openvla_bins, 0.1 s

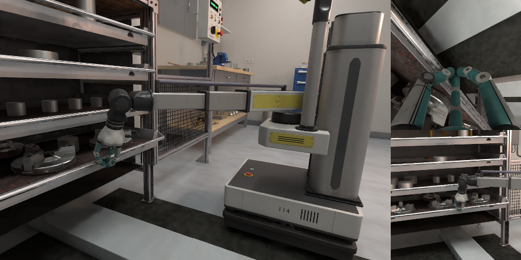R -334 121 850, -32 89 32, 6 35 -93, 5, tips 0 -11 147, 9 5 147, -9 4 147. Camera 328, 3 -98 -21

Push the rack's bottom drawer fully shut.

122 127 131 128 128 128 18 128 128 128 128 128 128 127 129 128
